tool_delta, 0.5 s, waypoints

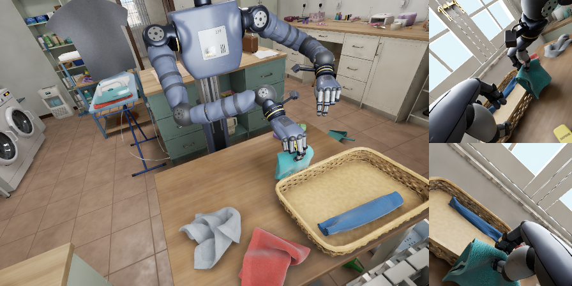R 197 455 492, 11 96 -27, 37 -29 -88, 4, tips 16 34 124, 23 53 125, 3 53 125, -10 43 56, -22 42 51. L 333 411 666, -11 91 -41, 23 42 88, 30, tips 15 -25 124, 24 -69 125, 7 -69 125, -10 -40 66, -22 -39 59. Base. Camera 584, -9 59 80, 99 15 0

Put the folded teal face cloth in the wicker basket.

R497573561519500500496t503527489i497487495m502489494r500499500l500500500 L500500500500500500501t500500500i500500500m500500500r500500500l500500500
